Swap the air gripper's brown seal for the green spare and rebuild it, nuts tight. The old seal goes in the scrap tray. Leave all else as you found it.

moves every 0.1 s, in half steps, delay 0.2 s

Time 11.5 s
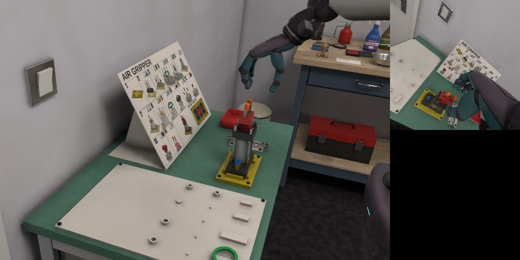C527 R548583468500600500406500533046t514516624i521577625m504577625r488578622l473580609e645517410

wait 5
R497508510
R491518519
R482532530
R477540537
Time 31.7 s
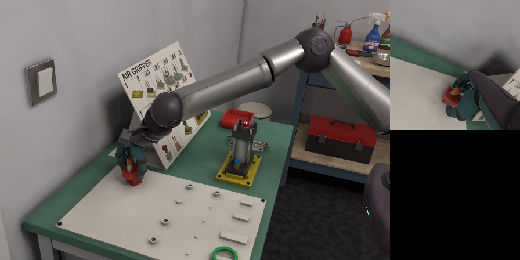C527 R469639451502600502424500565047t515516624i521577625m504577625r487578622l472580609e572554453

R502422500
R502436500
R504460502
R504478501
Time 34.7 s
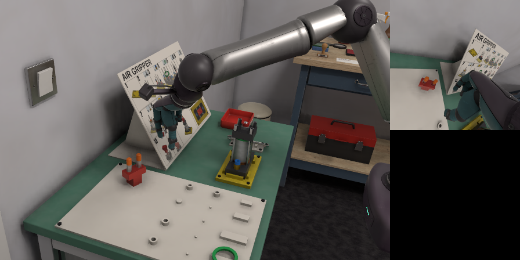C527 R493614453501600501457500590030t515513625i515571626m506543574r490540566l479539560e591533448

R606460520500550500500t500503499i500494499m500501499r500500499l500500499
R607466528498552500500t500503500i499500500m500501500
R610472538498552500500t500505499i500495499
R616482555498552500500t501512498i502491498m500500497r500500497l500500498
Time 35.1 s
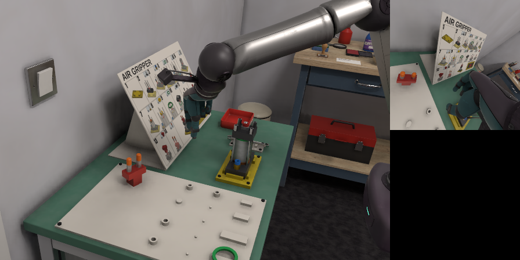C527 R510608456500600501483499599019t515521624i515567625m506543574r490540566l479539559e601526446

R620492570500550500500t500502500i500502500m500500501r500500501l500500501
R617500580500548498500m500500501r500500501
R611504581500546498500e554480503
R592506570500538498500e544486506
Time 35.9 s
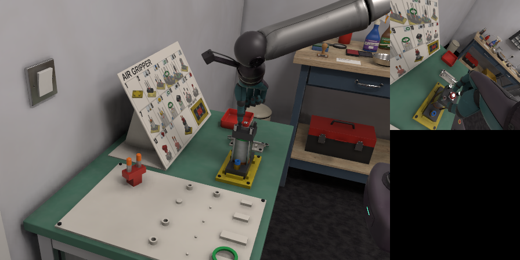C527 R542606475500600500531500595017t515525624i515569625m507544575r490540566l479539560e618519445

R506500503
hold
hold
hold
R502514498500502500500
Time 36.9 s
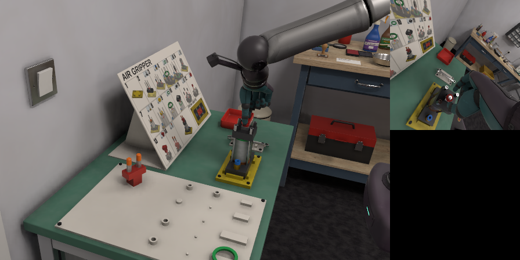C527 R544610476500600500534500594017t515525624i515569625m507544575r490540566l479539560e616520445

hold
R504500501500500500500
hold
hold
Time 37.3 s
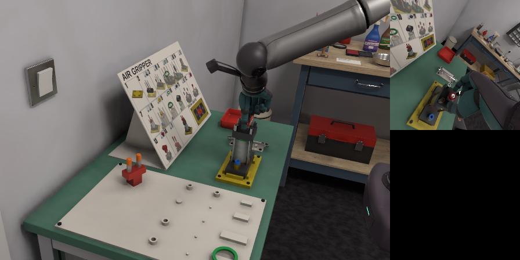C527 R544613476500600500534500594017t515525624i515569625m507544575r490540566l479539560e615520446

Rt500506500i500495500
hold
Ri500495500
Rt500504500i500495500
Rt500504500i500495500
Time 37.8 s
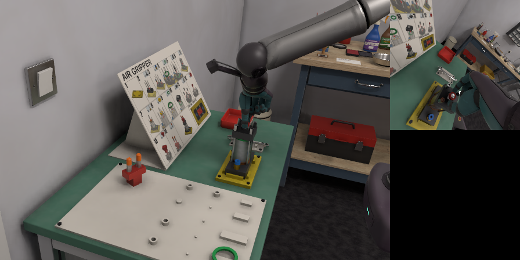C527 R544613476500600500534500594010t515530624i515565625m507544575r490540566l479539560e615520446

Rt500504500i501495500
Rt500502499i500497499m500500499l500500499
Rt500506498i501494498m500500497r500500497l500500498
Rl501500497
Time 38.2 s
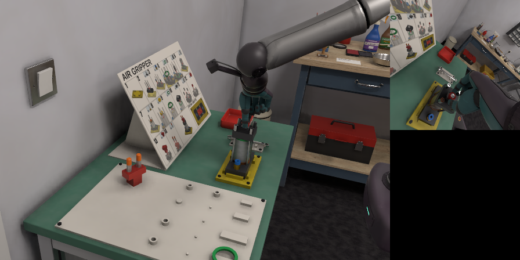C527 R544613476500600500534500594007t515531625i515562626m507544574r490540566l479539560e615520446

Rt501508498i501493498m500500497r500500497
Rm500500497r500500497l501501497
Rm500500497r500500497
Rt501506499i501494499m500500497r500500497l500500498
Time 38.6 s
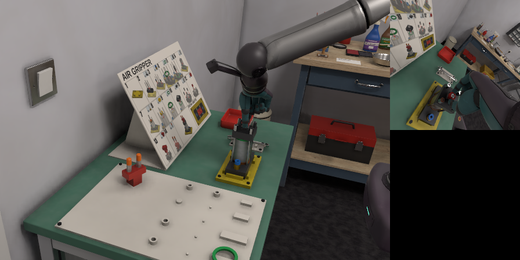C527 R544613476500600500534500594006t515532624i515561625m507544571r490540563l479540557e615520446

Rt501505499i501495499m500500497r500501498l500500498
Rl500500499
R502498500t500505499m500500499
R502490500m500500501r500501501
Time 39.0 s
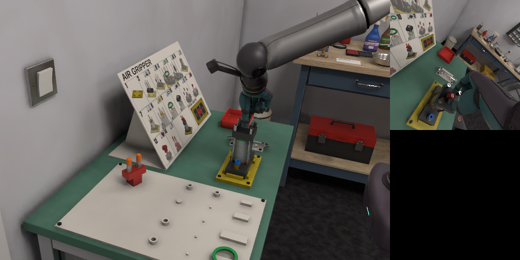C527 R544613476500600500534500594006t515532624i516562626m507544567r490541560l479540554e615520446

R502480500
R502468500
R502464500
R502470502
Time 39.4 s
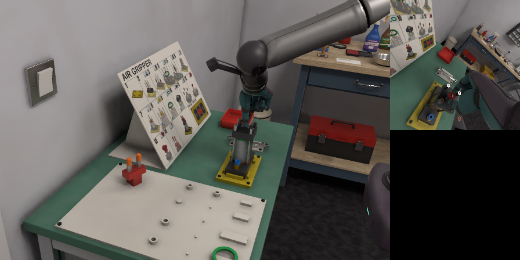C527 R544610476500600500534500594006t515532625i516562626m507544568r490542561l479540554e616520445

hold
hold
hold
hold
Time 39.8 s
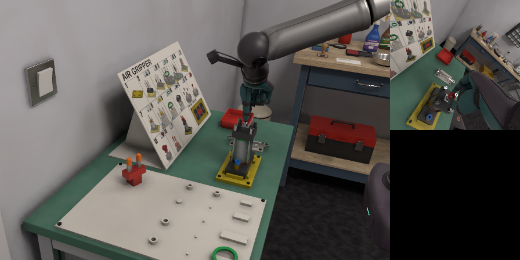C527 R544607476500600500534500594006t515532625i516562626m507544568r490542561l479540554e618519444

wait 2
R505498480
R505498458500500502500
R506502424498500504500
R505508398t501505499l500500501
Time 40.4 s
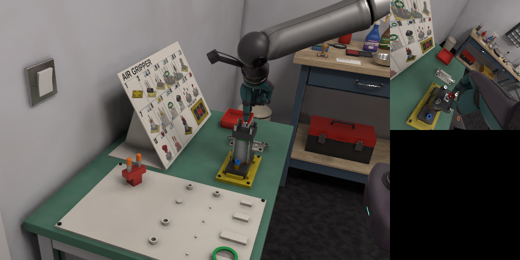C527 R544607473500600500534500594006t515532625i516562626m507544568r490542561l479540554e618519444

R505530386498500504500
R505554384
R504580392e450516500
R503596400
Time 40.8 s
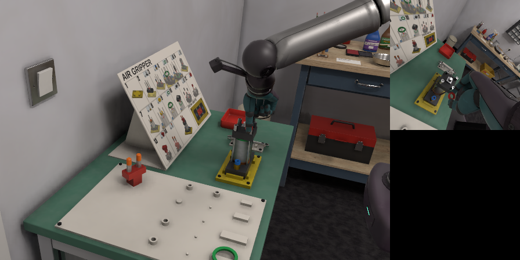C527 R544611457498600499534502594006t515532625i516562626m507544568r490542561l479540555e616519441

R502606405
R501608411
R502606426
R503600444
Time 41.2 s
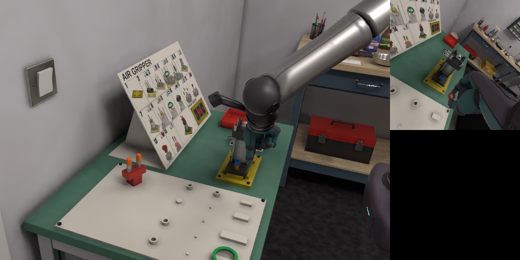C527 R544627441498600499534502594006t515532625i516562626m507544568r490542561l479540555e605524441

R502586466
R504568484e454530500
R503548494e467522504
R504532499
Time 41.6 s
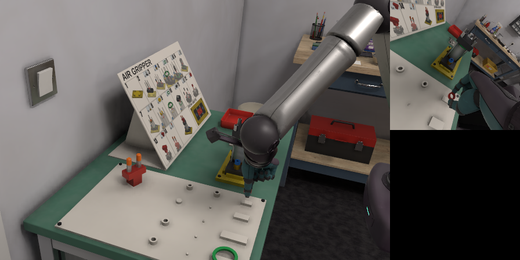C527 R543641434498600499534502594006t515532625i516562626m507544568r490542561l479540555e594529439

R502518500
hold
hold
hold
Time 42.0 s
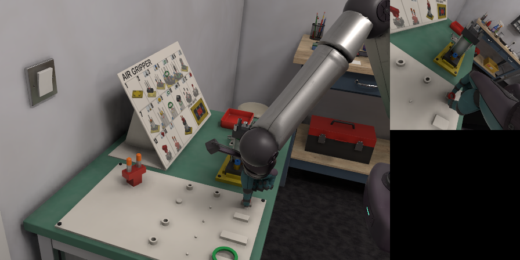C527 R544646433498600499534502594006t515532625i516562626m507544568r490542561l479540555e591531439

Rt501504499i500497499
Rt500501500i500499500
Rt500499500i500501500
Rt500497500i500503500
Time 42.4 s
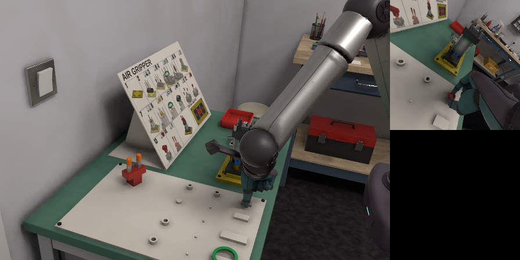C527 R543646433498600499534502594007t515532625i515562626m507544568r490542561l479540555e591531439

Rt500495500i500505500
Rt500493500i500508500m500500502r500500502l500500502
Rt500495500i500505500r500498503l500499503
Rr500498503
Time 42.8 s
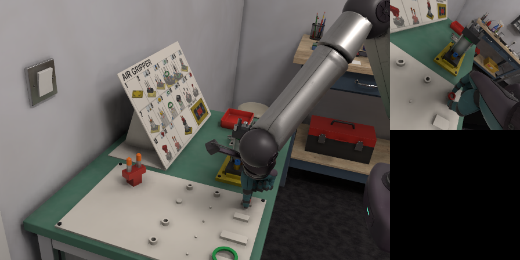C527 R543646434498600499534502594014t515527625i516567626m507544569r490542561l478540555e591531439

Rm499500502r500499503l501499503
Ri499500500
Rm500500502
Rm500500502r500500501
Rm500500502
Rm500500502
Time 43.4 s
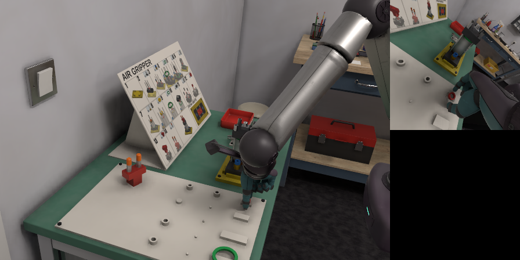C527 R543646434498600499534502594018t515524625i515570626m506544573r491540566l479539560e591531439

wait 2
R502480502m500500501
R502462502
R502450502
R504450501
R502462500
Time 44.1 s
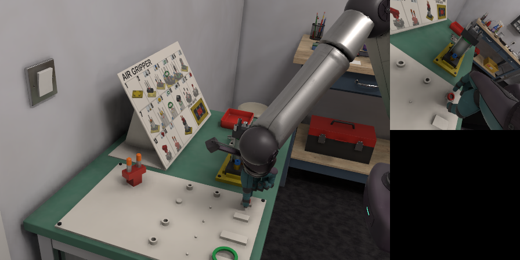C527 R543643434498600499534502594018t515524625i515570626m506544574r491540566l479539560e594529439

hold
hold
hold
hold
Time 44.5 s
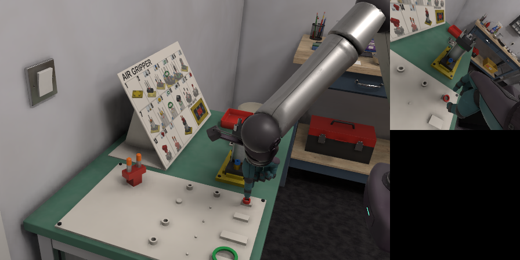C527 R543637434498600498534502594018t515524625i515570626m506544574r491540566l479539560e597528439

hold
Rt500496501i500505501
Rt500486502i500517502
Rt500473500i500527500
Rt500469497i500528497
Rt500476496i500520496
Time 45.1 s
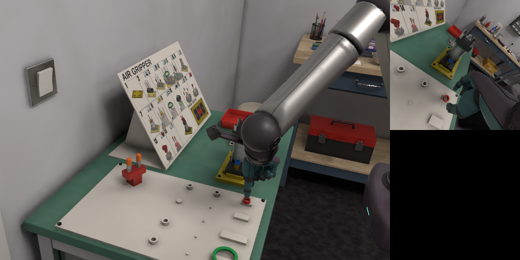C527 R543637434498600499534502594032t515516626i515581628m506544574r491540566l479539560e597528439

hold
Rt500495499
hold
hold
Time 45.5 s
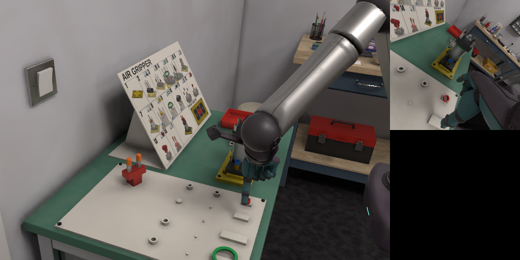C527 R543637434498600499534502594072t515488623i515606624m506544574r491540566l479539560e597528439

R512492516t500511502i500495502
R524484531t500512502i500488502
R541472558t500514501
R555464578502500498500t500510497i500488497
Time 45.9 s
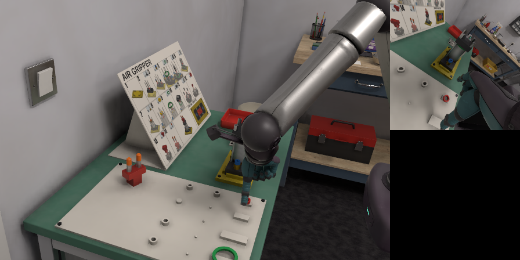C527 R544637434498600499534502594066t515493624i515603624m506544574r491540566l479539560e599527439

R564460595t500510492i500490492e587462515
R569460606t500512484i500488485
R566466615502500498500t500510485i501489485
R561474621t501511489i501490490
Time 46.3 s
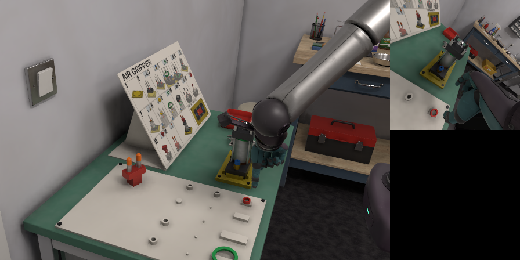C527 R552631447499600499534501594042t515508620i515586620m506544574r491540566l479539560e611521441

R552486628t502510495i502490496
R548494631i501491499
R543500635t501508500i501495500
R541502634i501495500
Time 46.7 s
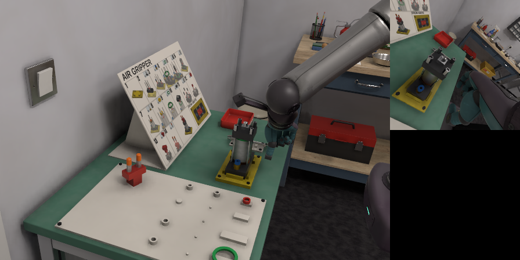C527 R561628466499600500534501594022t517521607i517572608m506544574r491540566l479539560e622518441

R531508635t499497500i500498499m500500499r500500499l500500499
R515516633t500497500i500497500m500499500r499500500l499500500
R488528627t500501499l500500501e460522561
R461538618r500500501l500500501
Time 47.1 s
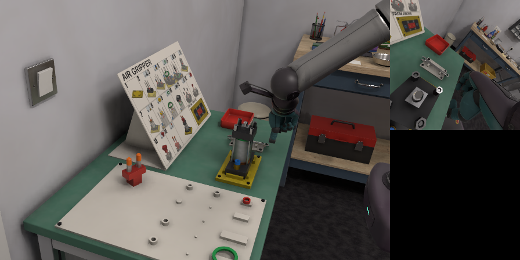C527 R567628487499600499534501594016t517525607i517567607m506544574r491540565l479539559e624518444

R442546603t500503500
R434548590t500501500i500497499m500501499r500500499l500500499
R441542569t500501500i500500499m500501500r500501500
R453532550i500501500r499500500
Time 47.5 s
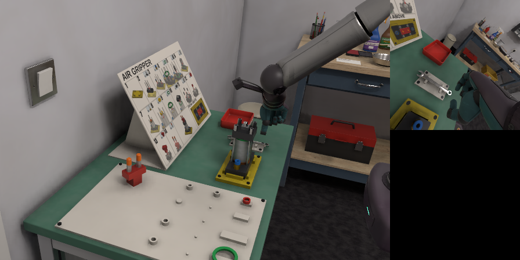C527 R561634506500600499534501594013t517527606i517566608m506543574r490540566l479539560e614523456

R472518529i500501500r500500501
R486508514l501500500
hold
R500500500500500500500
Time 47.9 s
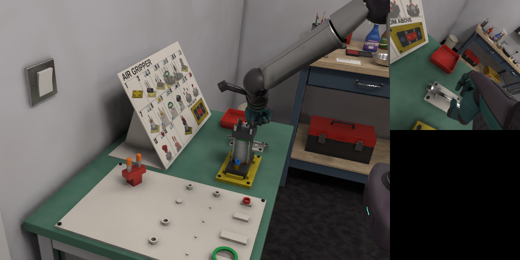C527 R554639514500600500534500594012t517528606i518566608m506544574r490540566l478539559e608528461

hold
hold
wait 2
R500516500
R500532498500498500500
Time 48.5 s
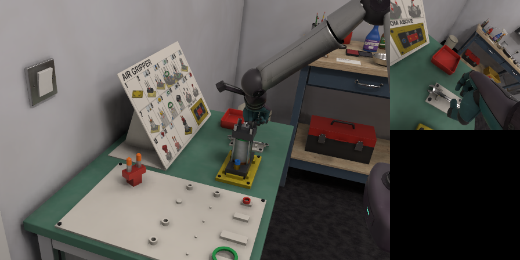C527 R554640514500600500534500594012t517528606i518565607m506544574r490540566l479539559e607528461

R498542498
R498544498
R500538498
R502530498
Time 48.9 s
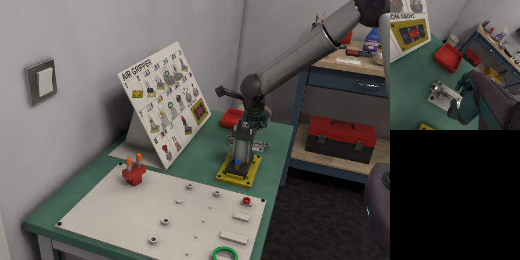C527 R553645514500600500533500594012t517528606i518565607m506544574r490540566l479539559e604530463

R502520498
hold
hold
hold
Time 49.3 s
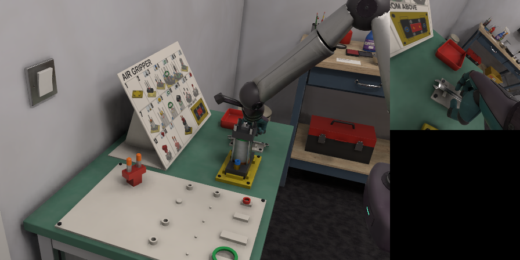C527 R553649514500600500533500594012t517528606i518565607m506544574r490540566l479539559e602532464

hold
Rt500505500i500495500
hold
hold
Ri501495500
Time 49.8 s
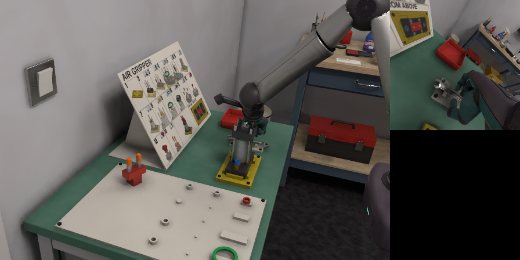C527 R553649514500600500533500594007t517531606i518562608m506544574r490540566l479539559e602532464

Rt500501500
Rt501502500i501495500
Rt500503500i500495500
Rt500503500i500495500
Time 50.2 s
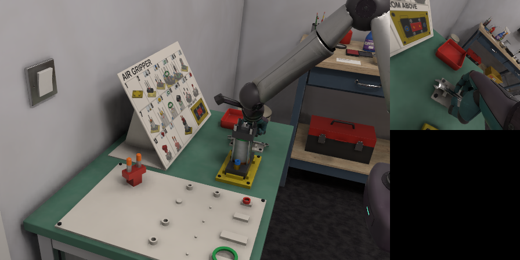C527 R553649514500600500533500594002t517534606i519557608m506544574r490540566l479539559e602532464

Rt500499500i500499500
Rt501501498i501498498m500500499r500500499
Rt501503498i501497497m500500497r500500497l500500497
hold
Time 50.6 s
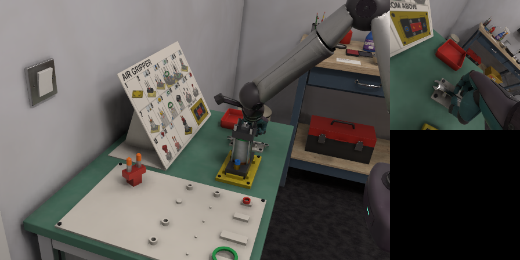C527 R553649514500600500533500594001t517534607i519555608m506544574r490540566l479539559e602532464

Rt500504498i500496498m500500497r500500497
Rm500500497r500500497l501501497
Rm500500497r500500497
Rm500500497r500500497
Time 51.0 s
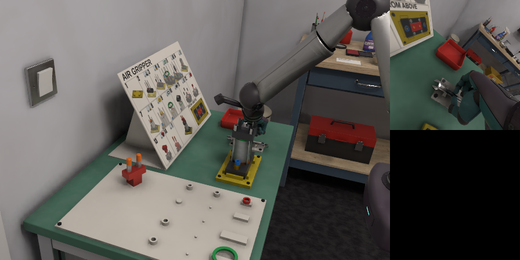C527 R553649514500600500533500594001t518534606i519556608m507544570r490540563l479539556e602532464

Rm500500497r500500497l500501498
R502498500
R502492500m500500497r500501498
R502482500
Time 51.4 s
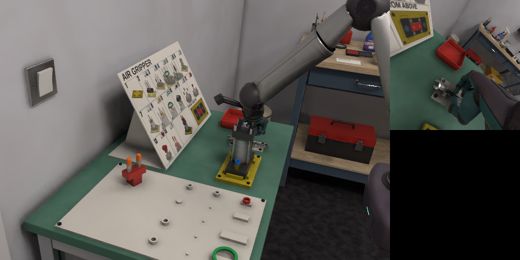C527 R553649514500600500533500594001t518534606i519556608m507544567r490540559l479541553e602532464

R502472500e516490498
R504464499e521486495
R511464495500508500500r499501499l500501499e519486492
R519472490500516500500e515488490
